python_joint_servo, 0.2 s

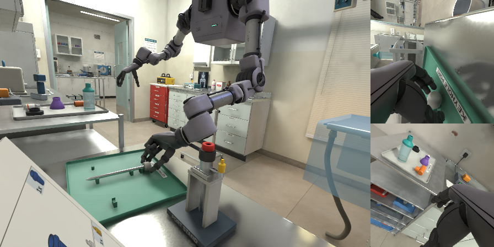R joints -41 61 132 14 -48 51, 344 -388 240, 0 0 -100, 100 0 0, 96, tips 15 -12 123, 26 105 124, 5 106 125, -16 106 122, -40 102 103. L joints 3 14 75 70 -53 -137, 494 258 27, 71 -2 -71, 3 100 0, 43, tips 15 -18 124, 23 -76 125, 5 -76 125, -11 -40 66, -27 -38 59. Torso joints 626. Base. Camera 735 779 327, -57 -78 -26, -82 57 7
right.servo_j([-0.717, 1.067, 2.299, 0.244, -0.844, 0.893])
right.gripper.move(0.096)
right.move_thumb(0.015, -0.012, 0.123)
right.move_index(0.026, 0.105, 0.124)
right.move_middle(0.005, 0.106, 0.125)
right.move_ring(-0.016, 0.106, 0.122)
right.move_little(-0.040, 0.102, 0.103)
left.servo_j([0.053, 0.242, 1.306, 1.217, -0.918, -2.387])
left.gripper.move(0.043)
left.move_thumb(0.015, -0.018, 0.124)
left.move_index(0.023, -0.076, 0.125)
left.move_middle(0.005, -0.076, 0.125)
left.move_ring(-0.011, -0.040, 0.066)
left.move_little(-0.027, -0.038, 0.059)
torso.move(0.626)
base.move(0.000, 0.000, 0.000)

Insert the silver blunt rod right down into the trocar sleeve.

left.servo_j([0.055, 0.242, 1.300, 1.218, -0.917, -2.390])
left.gripper.move(0.033)
left.move_thumb(0.015, -0.024, 0.124)
left.move_index(0.023, -0.072, 0.125)
left.move_middle(0.005, -0.071, 0.125)
left.move_ring(-0.011, -0.040, 0.065)
